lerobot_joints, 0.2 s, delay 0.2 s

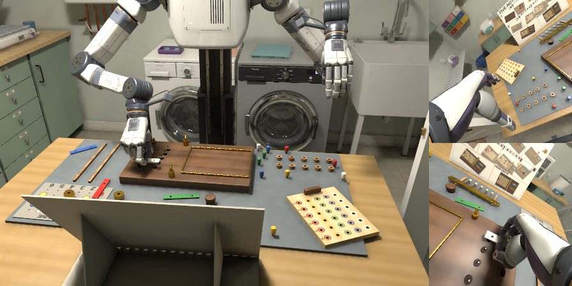R joints 26 41 -54 111 16 -67 67, 502 -145 910, 0 16 -99, 100 -8 -1, 5, tips 17 32 106, 19 60 107, 6 44 65, -10 42 57, -22 41 52. L joints -12 40 36 140 52 -99 12, 368 388 1112, 0 0 -100, -100 0 0, 96, tips 15 12 123, 21 -106 124, 4 -106 125, -13 -107 122, -28 -104 102. Torso joints 840. Base. Camera 1418 181 1490, -87 -11 -48, -12 99 -2
{"right_j1.pos": 25.7, "right_j2.pos": 40.5, "right_j3.pos": -54.1, "right_j4.pos": 111.0, "right_j5.pos": 15.7, "right_j6.pos": -67.2, "right_j7.pos": 66.6, "right_grip.pos": 6, "right_thumb_x.pos": 17.5, "right_thumb_y.pos": 31.7, "right_thumb_z.pos": 105.9, "right_index_x.pos": 18.9, "right_index_y.pos": 59.7, "right_index_z.pos": 107.4, "right_middle_x.pos": 6.4, "right_middle_y.pos": 44.4, "right_middle_z.pos": 64.6, "right_ring_x.pos": -10.4, "right_ring_y.pos": 42.0, "right_ring_z.pos": 57.5, "right_little_x.pos": -21.6, "right_little_y.pos": 41.1, "right_little_z.pos": 52.1, "left_j1.pos": -12.0, "left_j2.pos": 39.8, "left_j3.pos": 35.8, "left_j4.pos": 139.8, "left_j5.pos": 52.3, "left_j6.pos": -98.6, "left_j7.pos": 11.6, "left_grip.pos": 100, "left_thumb_x.pos": 15.0, "left_thumb_y.pos": 12.0, "left_thumb_z.pos": 123.1, "left_index_x.pos": 21.1, "left_index_y.pos": -105.7, "left_index_z.pos": 124.2, "left_middle_x.pos": 4.0, "left_middle_y.pos": -106.2, "left_middle_z.pos": 125.3, "left_ring_x.pos": -12.6, "left_ring_y.pos": -106.9, "left_ring_z.pos": 121.5, "left_little_x.pos": -28.2, "left_little_y.pos": -104.4, "left_little_z.pos": 102.2, "t1.pos": 840.2, "forward.pos": 0.0, "left.pos": 0.0, "turn_left.pos": 0.0}

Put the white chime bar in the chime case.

{"right_j1.pos": 25.3, "right_j2.pos": 40.5, "right_j3.pos": -54.1, "right_j4.pos": 110.7, "right_j5.pos": 15.3, "right_j6.pos": -66.6, "right_j7.pos": 66.8, "right_grip.pos": 2, "right_thumb_x.pos": 17.0, "right_thumb_y.pos": 32.6, "right_thumb_z.pos": 105.0, "right_index_x.pos": 19.3, "right_index_y.pos": 56.3, "right_index_z.pos": 105.8, "right_middle_x.pos": 6.4, "right_middle_y.pos": 44.5, "right_middle_z.pos": 64.6, "right_ring_x.pos": -10.6, "right_ring_y.pos": 42.2, "right_ring_z.pos": 57.2, "right_little_x.pos": -21.0, "right_little_y.pos": 40.6, "right_little_z.pos": 52.4, "left_j1.pos": -12.0, "left_j2.pos": 39.8, "left_j3.pos": 35.8, "left_j4.pos": 139.8, "left_j5.pos": 52.3, "left_j6.pos": -98.6, "left_j7.pos": 11.6, "left_grip.pos": 100, "left_thumb_x.pos": 15.0, "left_thumb_y.pos": 12.0, "left_thumb_z.pos": 123.1, "left_index_x.pos": 21.1, "left_index_y.pos": -105.7, "left_index_z.pos": 124.2, "left_middle_x.pos": 4.0, "left_middle_y.pos": -106.2, "left_middle_z.pos": 125.3, "left_ring_x.pos": -12.6, "left_ring_y.pos": -106.9, "left_ring_z.pos": 121.5, "left_little_x.pos": -28.2, "left_little_y.pos": -104.4, "left_little_z.pos": 102.2, "t1.pos": 840.2, "forward.pos": 0.0, "left.pos": 0.0, "turn_left.pos": 0.0}
